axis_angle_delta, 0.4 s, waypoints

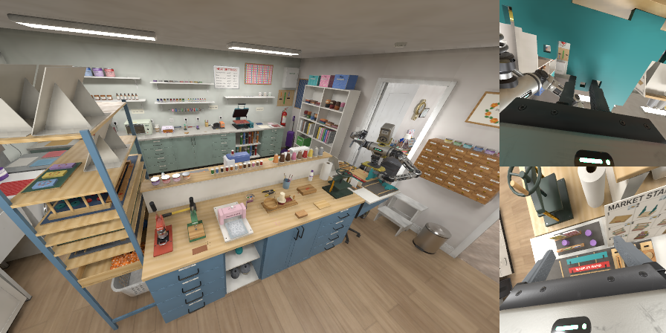R 598 -105 431, 50 0 -87, -20 -97 -11, 110. L 357 137 131, -17 -98 -8, 99 -17 0, 26. Base. Camera 2808 769 1199, -50 -71 -49, -83 55 5

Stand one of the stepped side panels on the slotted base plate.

right position: 0.0 0.0 0.0
left position: 0.1 0.1 -0.2; rotation: -1.00 -0.02 0.00 1.4; gripper: 0.0
base: 0.0 0.0 0.0
